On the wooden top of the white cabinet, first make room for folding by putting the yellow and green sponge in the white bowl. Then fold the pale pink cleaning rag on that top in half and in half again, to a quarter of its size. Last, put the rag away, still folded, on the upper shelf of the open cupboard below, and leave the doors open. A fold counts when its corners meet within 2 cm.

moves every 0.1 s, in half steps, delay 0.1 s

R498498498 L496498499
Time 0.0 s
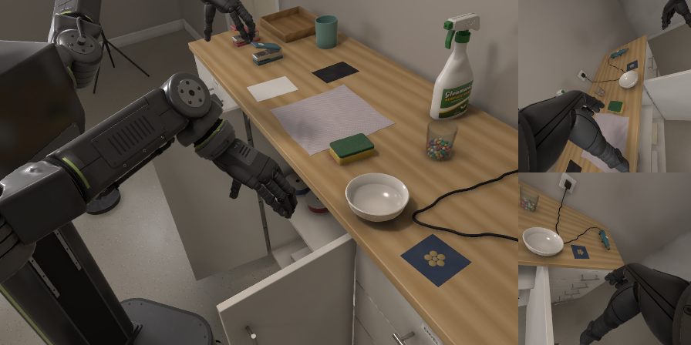C540 R486619372500600500593500464081t513490603i518589604m503590605r489590602l476588586e417572319 L471593475500600500407500536081t513510603i518411604m503410605r489410602l476412586e387554527

R498504498 L496504499
R498516498e500518502 L498516498e502518500
R496536499e500538502 L498534498e502536500
R496554499e500556500 L498554498e502554500
R498568498e502566500 L498568498e502564502
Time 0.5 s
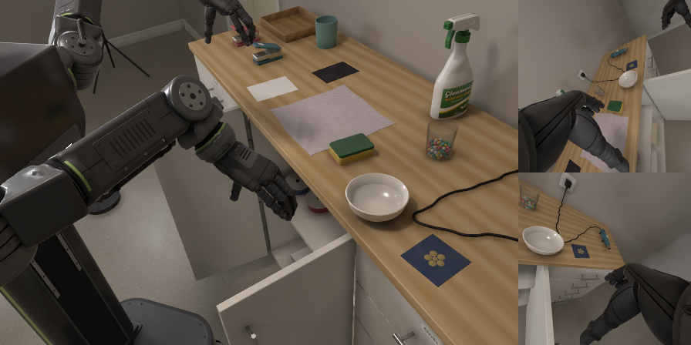C540 R486621372500600500593500464081t513490603i518589604m503590605r489590602l476588586e417574319 L471596475500600500407500536081t513510603i518411604m503410605r489410602l476412586e387555527

R498570498e502568500 L498572498e502564502
R498568498e502566500 L496568499e502564502
R496562499e502562500 L496562499e502560500
R496554499e500558502 L496552499e502560500
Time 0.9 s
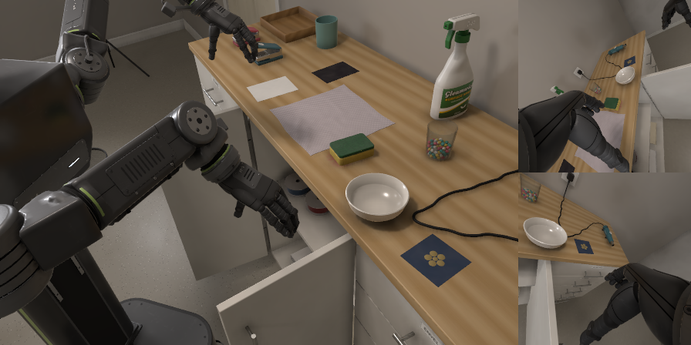C540 R486633372500600500593500464081t513490603i518589604m503590605r489590602l476588586e417586319 L471607475500600500407500536081t513510603i518411604m503410605r489410602l476412586e388567527

R498540498e500548502 L496538499e502552500
hold
hold
hold
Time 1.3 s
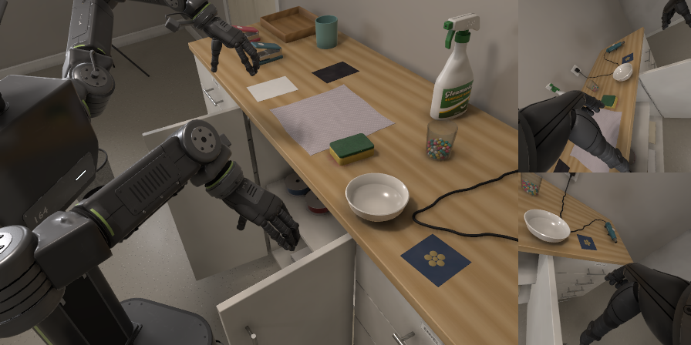C540 R486639372500600500593500464081t513490603i518589604m503590605r489590602l476588586e417592319 L471613475500600500407500536081t513510603i518411604m503410605r489410602l476412586e387573527

hold
hold
L500500500
L509498505498502498500
L529498515495508497500e523530514
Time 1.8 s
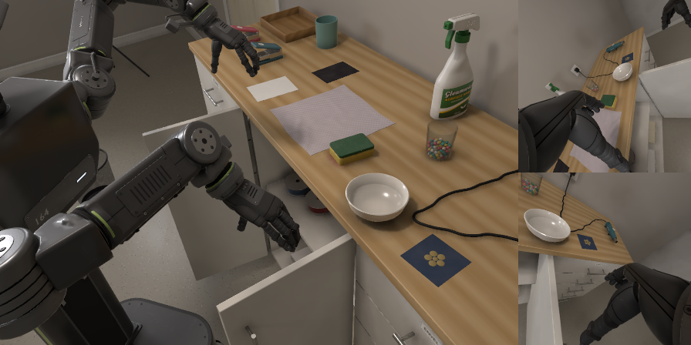C540 R486639372500600500593500464081t513490603i518589604m503590605r489590602l476588586e417592319 L471613475500600500407500536081t513510603i518411604m503410605r489410602l476412586e388574527

L553500527491514493500e543556523
L584510540488520490500e568580529
L611526546486528488500e592604529
L636550545488534488500e621618518
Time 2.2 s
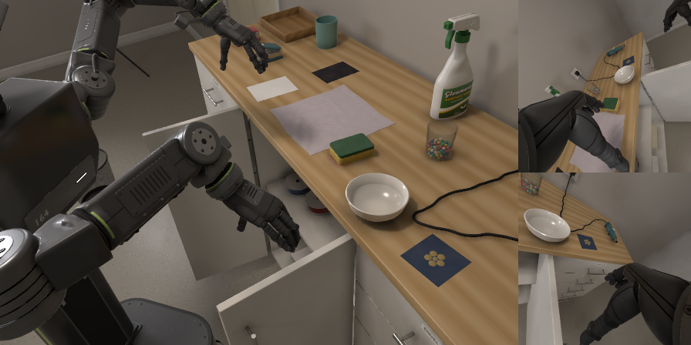C540 R486639372500600500593500464081t513490603i518589604m503590605r489590602l476588586e417592319 L479614479503600495409505542081t513510603i518411604m503410605r489410602l476412586e396584531

L653576530492542487500e644630501
L667600505498550486500e662624476
L670616474508558486500e676614447
Re500500502 L665622443516562485500e679592420
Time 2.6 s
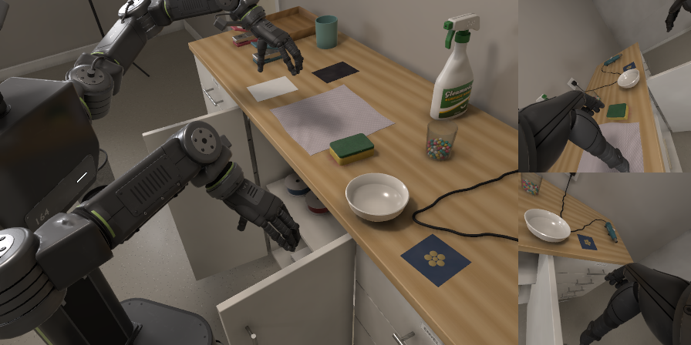C540 R486639372500600500593500464081t513490603i518589604m503590605r489590602l476588586e417592319 L503624484506599488421512560081t513510603i518411604m503410605r489410602l476412586e418602529

L652618419524564484500e672572401
R496498499 L633602402527564481500e653546390
L612578397531560480500e632524386
L589554405531552480500e611508391
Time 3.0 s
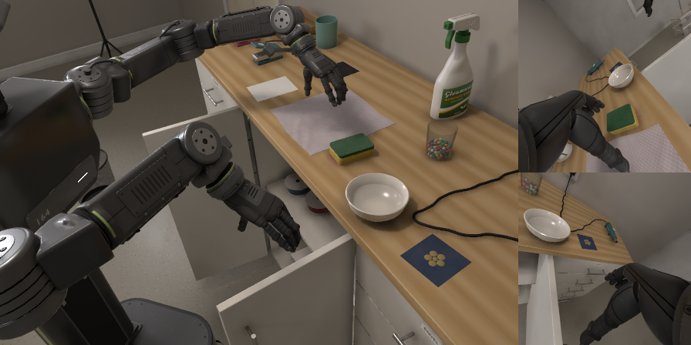C540 R486639372500600500593500464081t513490603i518589604m503590605r489590602l476588586e417592319 L523641475509599494443511581081t513510603i518411604m503410605r489410602l476412586e437611519

L566534422527542483500e580502409
L543520444522530486500e557498431
Le532496460
L509502484
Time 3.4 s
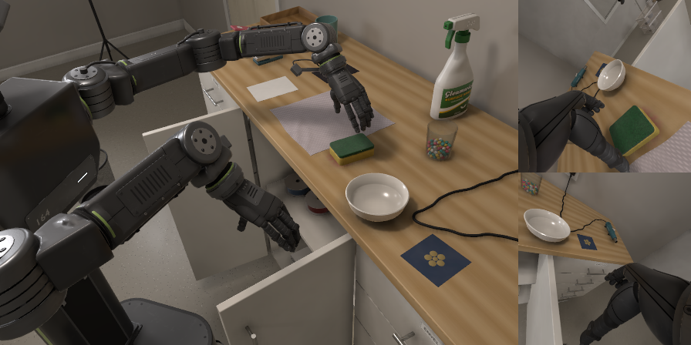C540 R486639371500600500593500464081t513490603i518589604m503590605r489590602l476588586e417592319 L537648462518598505466501594081t513510603i518411604m503410605r489410602l476412586e453612503

hold
hold
hold
hold
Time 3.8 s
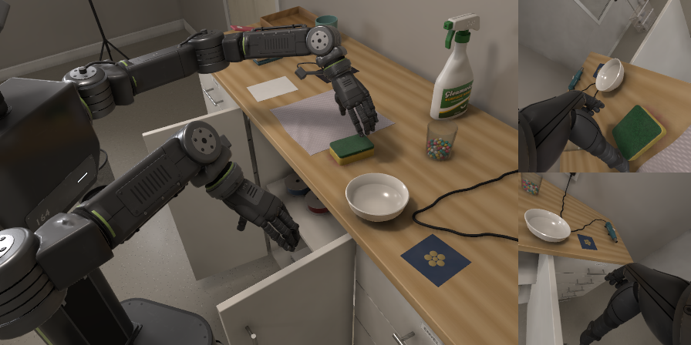C540 R486639372500600500593500464081t513490603i518589604m503590605r489590602l476588586e417592319 L538649461520598507468500595081t513510603i518411604m503410605r489410602l476412586e453611502

hold
hold
L495496497
L493496497
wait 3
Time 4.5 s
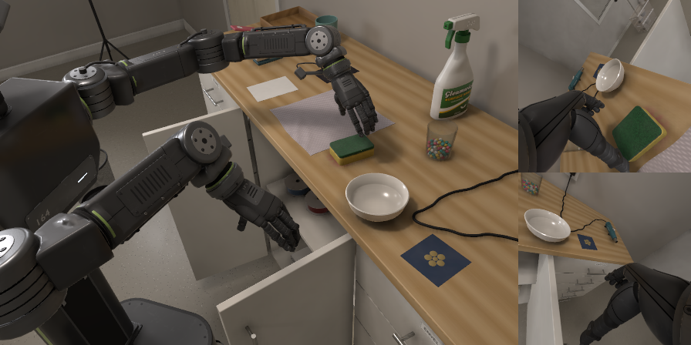C540 R486639372500600500593500464081t513490603i518589604m503590605r489590602l476588586e417592319 L537648461520598507468500595081t513510603i518411604m503410605r489410602l476412586e453611502

L494514499500502500500t500499500i500501500m500501500r500501500l500501500
L489530498t500496501i500502501r500502500l500501501
L487552496t500488503i500506502m500504501
L485566496500502500500t500500501i500501500m500501500l500501501
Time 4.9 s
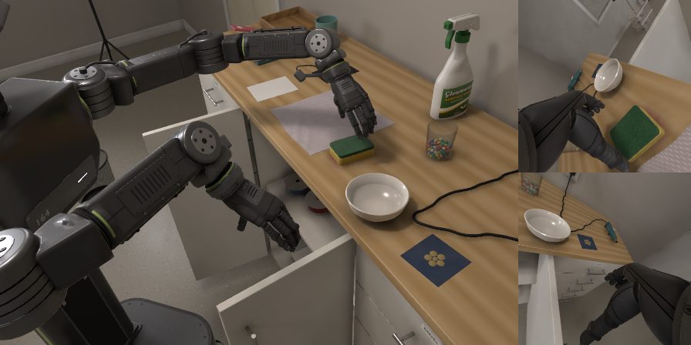C540 R486639372500600500593500464081t513490603i518589604m503590605r489590602l476588586e417592319 L536652461520598506469500595081t513506604i518413605m503412605r490412602l476413586e452613503

L489572496i500499500l500501500
L491572497
L494562499
L496548499l500498499
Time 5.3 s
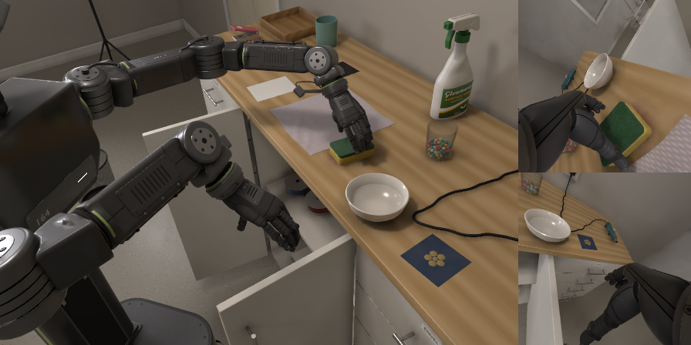C540 R486639372500600500593500464081t513490603i518589604m503590605r489590602l476588586e417592319 L536662461520598506469500595081t513508603i518414605m503412605r490412602l477416588e452616504

L496530499
hold
hold
hold
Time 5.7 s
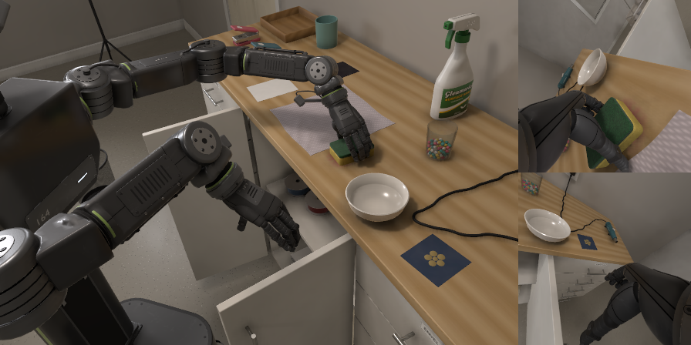C540 R486639372500600500593500464081t513490603i518589604m503590605r489590602l476588586e417592319 L535667461520598506470500595081t513509603i518413605m503412605r490412602l477414587e452618503

hold
Lt500498501i500502500m500503500r500503500l500502501
Lt500492501i500508500m500508500r500508500l500506503
Lt500489501i500510500m500512500r500512500l500509504
Li500508499m500512500r500512500
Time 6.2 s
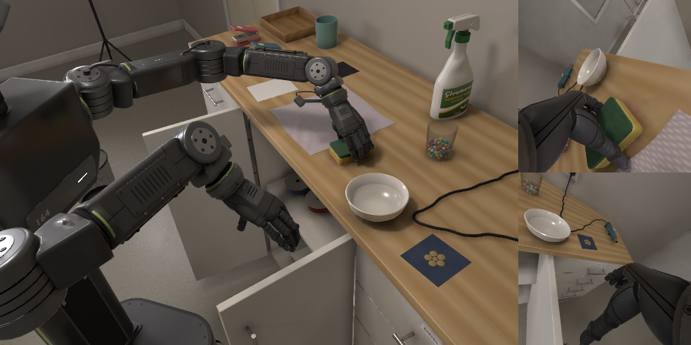C540 R486639372500600500593500464081t513490603i518589604m503590605r489590602l476588586e417592319 L535667460520598506470500595074t513505604i518419606m503417605r490417602l477417589e452618503

Li500509499m500511500r500510500l500508502
Lt500496499i500505500m500505500r500505500l500506501
Lt499495498i500506500m500505500r500504500
Lt499499500i500502500m500501500r500504500l500503500
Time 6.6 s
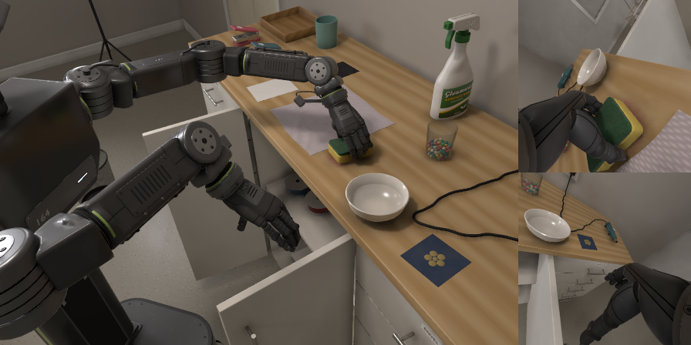C540 R486639372500600500593500464081t513490603i518589604m503590605r489590602l476588586e417592319 L535667460520598506470500595059t513499605i518427605m503428605r490428602l477427591e452618503

Lt500495501i500506500m500504500r500507500l500506500
Lt500490501i500508500m500505500r500507500l500506500
Lt500486500i500509499m500505499r500506500
Lt500487500i500507500
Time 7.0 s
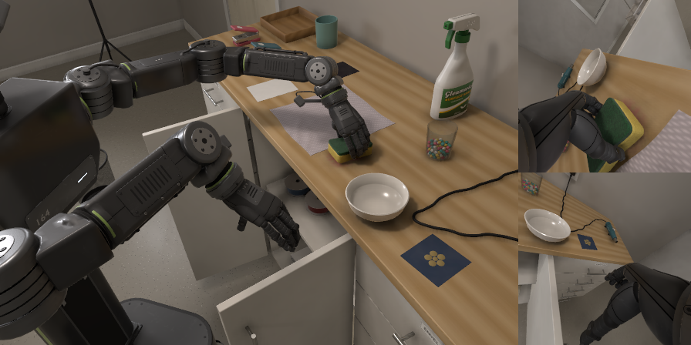C540 R486639372500600500593500464081t513490603i518589604m503590605r489590602l476588586e417592319 L535667460520598506470500595051t513496605i518432605m503432605r489433602l477434591e452618503

Lt500488499i500506499m500504499r500504500l500502500
Li500507500m500504500r500505500l500503500
Lt500489499m500505500r500506500l500504500
Lt500492500r500506499l500504500
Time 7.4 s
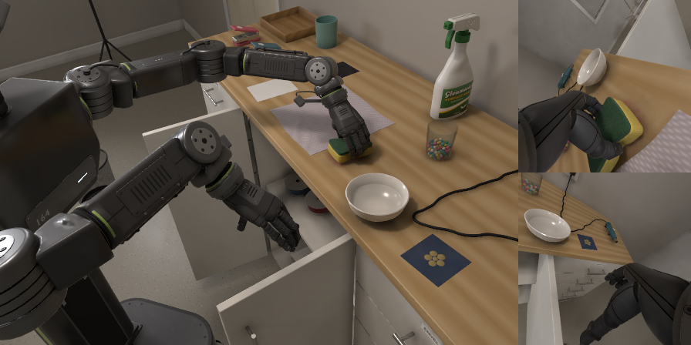C540 R486639372500600500593500464081t513490603i518589604m503590605r489590602l476588586e417592319 L535667460520598506470500595045t514492605i518435605m503434605r489435603l477436591e452618503

Lt499494500m500504500r500507499l500504500
L498494498t499496500
L498476498500498500500t499496500i500503500
L498450498500494500500t499496500
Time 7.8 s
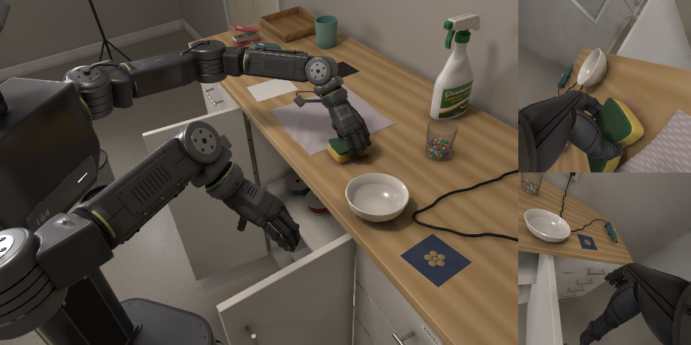C540 R486639372500600500593500464081t513490603i518589604m503590605r489590602l476588586e417592319 L535667460520598506469500595044t514493605i518436605m503437605r489439602l476440591e452618503

L499416494500488500500t499496500m500501500
L499390482500484500500e502458502
L503394449500480500500t499495500i500502500
L507414412502478500500t499495500
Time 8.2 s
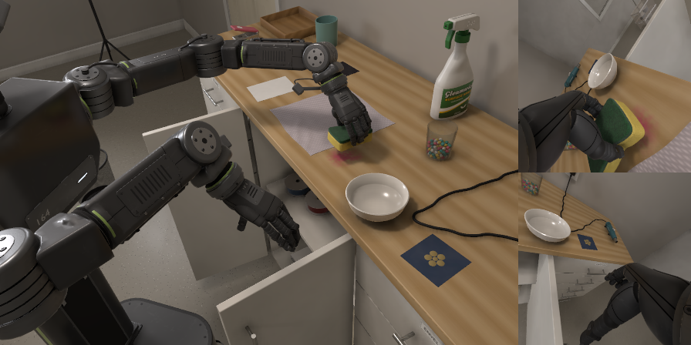C540 R486639372500600500593500464081t513490603i518589604m503590605r489590602l476588586e417592319 L536653459519598508463500593047t513496605i518436606m503437605r489440602l476441591e452613504

L511446378500476500500
L512472360500476498500
L512486350500478498500
L512494346500478498500e549492406
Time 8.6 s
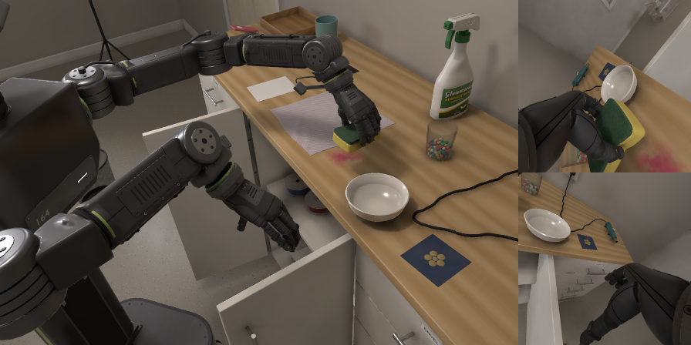C540 R486639372500600500593500464081t513490603i518589604m503590605r489590602l476588586e417592319 L538647440518598510452500588048t513496604i518435606m503437605r489440602l476441591e458611495

L512498348500480498500e545490399
L511506356500480498500e539490398
L510522381500484498500
L505542412
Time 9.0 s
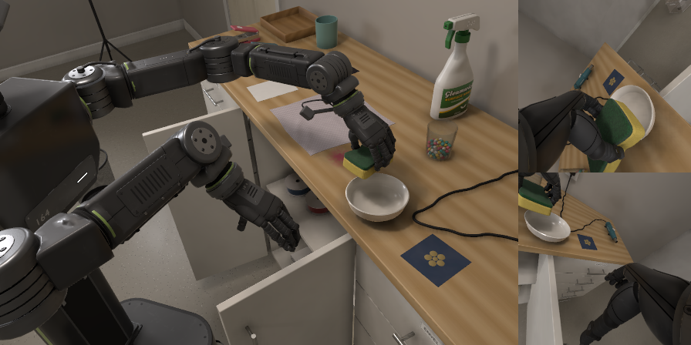C540 R486639372500600500593500464081t513490603i518589604m503590605r489590602l476588586e417592319 L540648418517598512443500582048t513497604i518435606m503437605r489440602l476441591e464609481

L503560447500494498500
L499570474
L498568490
L497556496
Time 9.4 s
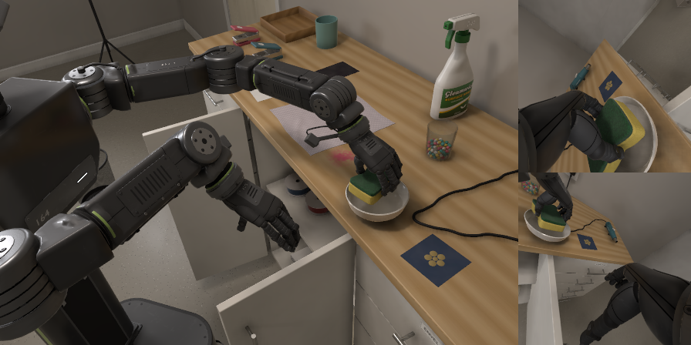C540 R486639372500600500593500464081t513490603i518589604m503590605r489590602l476588586e417592319 L541657412517598513441500580048t513497604i518435606m503437605r489440602l476441591e465613475

L495538497
L496520499
hold
hold
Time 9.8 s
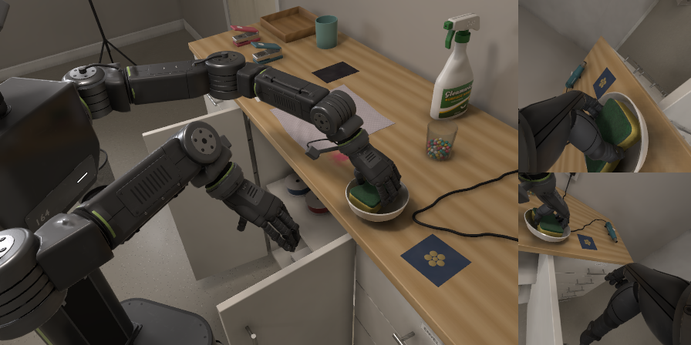C540 R486639372500600500593500464081t513490603i518589604m503590605r489590602l476588586e417592319 L541662411517598512441500580048t513497604i518435606m503437605r489440602l476441591e465615475

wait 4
L498498500
hold
hold
hold
Lt499496500i500501500m500499500r500501500l500499501
Lt499499500i500495500m500493500r500493501l500492501
Lt499503500i500488500m500487500r501485500l500485500
